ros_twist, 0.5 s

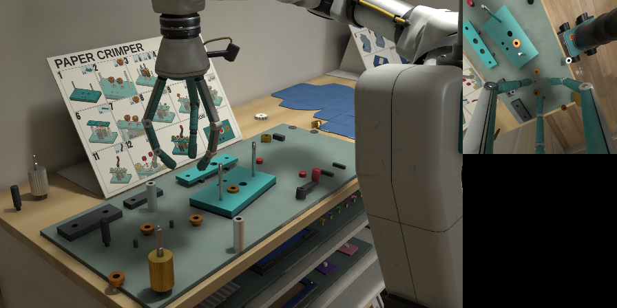R 434 32 145, 0 -1 -100, -57 82 -1, 40, tips 0 -26 200, 23 13 200, -23 13 200. Base. Camera -143 523 485, 64 -66 -40, -72 -69 -1

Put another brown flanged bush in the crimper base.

twist: {linear: {x: -0.033, y: 0.235, z: -0.030}, angular: {x: 0.00, y: -0.01, z: -0.06}}
gripper: {position: 0.040}
thumb: {thumb_x: 0.000, thumb_y: 0.000, thumb_z: 0.000}
index: {index_x: 0.000, index_y: 0.000, index_z: 0.000}
middle: {middle_x: 0.000, middle_y: 0.000, middle_z: 0.000}
cmd_vel: {linear: {x: 0.000, y: 0.000}, angular: {z: 0.000}}
